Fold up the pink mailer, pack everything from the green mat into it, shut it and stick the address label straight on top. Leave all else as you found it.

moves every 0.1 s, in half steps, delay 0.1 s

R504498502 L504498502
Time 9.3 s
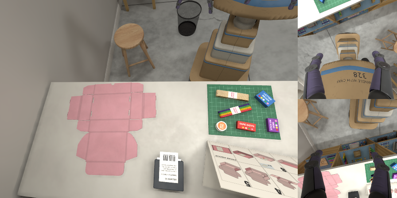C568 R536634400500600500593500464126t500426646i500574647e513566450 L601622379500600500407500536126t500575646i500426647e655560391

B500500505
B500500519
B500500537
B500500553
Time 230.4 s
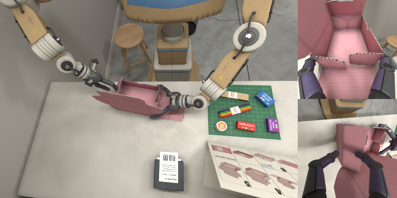C568 R433666323542590490588457480040t500471646i500527646e379580375 L483685310414545521524500597126t500584640i500416639e571616338

R519514497501500507500 Lt500501500i500497499
R516516498501500507500i500503501 Lt500498501i500502501
R515518500501500507500i500503501 Lt500494503i500509504
R513520499501500507500i500503501 Lt500491504i500512505
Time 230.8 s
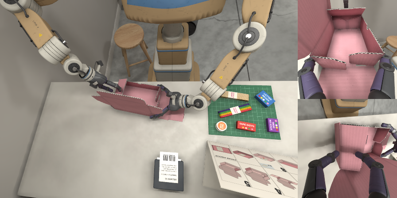C568 R436669323538592491590461479041t500471646i500528646e382581371 L483685310414545521524500597126t500583640i500415639e571616338

R513520501500500509500i500503501 Lt500493503i500509504
R511518500502500510500 Lt500494503
R508512501502500510500
R505510502502500510500 Lt500494503i500509504
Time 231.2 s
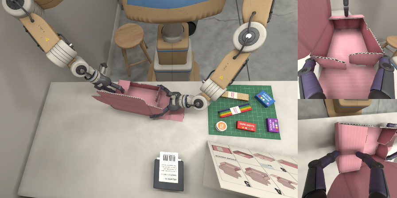C568 R438673322533594492592466479043t500470646i500530647e385583367 L483685310414545521524500597126t500582641i500418640e571616338

R504508502502500510500 Lt500494503i500507504
R504508502503500508500t500503500i500496500 Lt500495502i500506503
R504506502501500507500t500506499i500490498 Lt500496502i500505503
R504504502t500509498i500485496 Lt500498501i500503501
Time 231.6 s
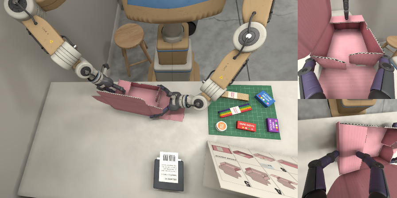C568 R438675322527596494593472478043t500470646i500530647e387583364 L483685310414545521524500597126t500582641i500417640e571616338

Rt500508498i500487497 Lt500499501i500501501
Rt500505499i500494499 Lt500500501i500500501
Rt500503500i500499501 Li500501501
Rt500501500i500501501 Lt500499500i500501500
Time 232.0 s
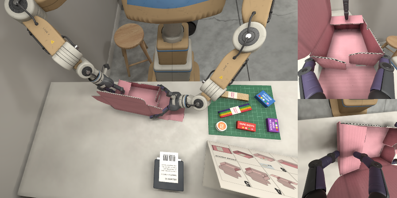C568 R438676322526596494594473478034t500472645i500523645e388583363 L483685310414545521524500597126t500584640i500415639e571616338

R505502502t500501500i500503501 Lt500499500i500500499
R505504502501500503500t500500501i500504501 Li500499499
R504508502501500507500i500504501 Li500500501
R504510502502500512500i500504501 Lt500496502i500505503
R504512502503500512500t500500499 Lt500493503i500511505
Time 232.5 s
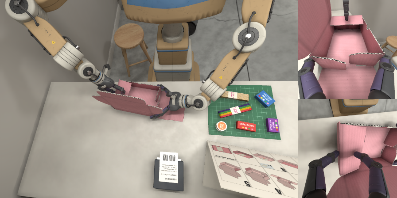C568 R438677322524597494594475478038t500470646i500525645e389583362 L483685310414545521524500597126t500584640i500414639e571616338

R504512502503500512500 Lt500495502i500508503
R503512503503500514500 Lt500497502i500504502
R501512503503500514500t500502500i500499500 Lt500496502i500504502
R503512503503500514500t500505499i500494499 Lt500492504i500509504
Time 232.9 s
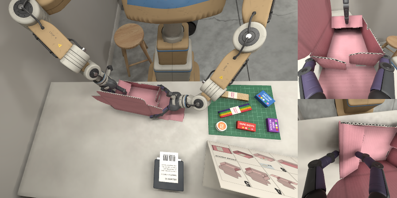C568 R438679322516599496596484477041t500470646i500528646e393584358 L483685310413545521524500597126t500583640i500417640e571616338

R501510503503500514500i500493499 Lt500493503i500508504
R501510503503500512500t500505499i500493499 Lt500495503i500506503
R504508502502500510500t500503500i500496500 Lt500497502i500504502
R504506502502500505500t500501500i500499500 Li500503502
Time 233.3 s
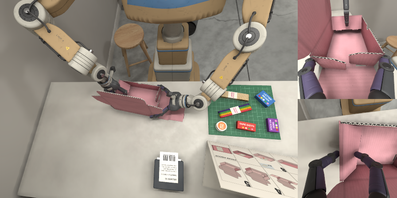C568 R438682322507600498597493477035t500473645i500525645e398584354 L483685310414545521524500597126t500582641i500417640e571616338

Ri500502501 Lt500498501i500501501
Rt500500501i500503501 Lt500499501i500500501
Li500500501
Ri500502501 Li500500499
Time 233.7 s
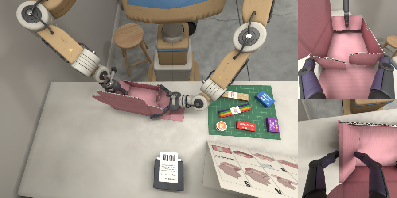C568 R438683322505600499597495477036t500472646i500525646e400585353 L483685310414545522524500597126t500583641i500415639e571616338

Lt500499500
R501500503499500502500t500509497i500489497 Li500500499
R499502502501500503500i500489497 Li500499500
R495504502501500503500t500509497i500488497 Lt500497502i500504503
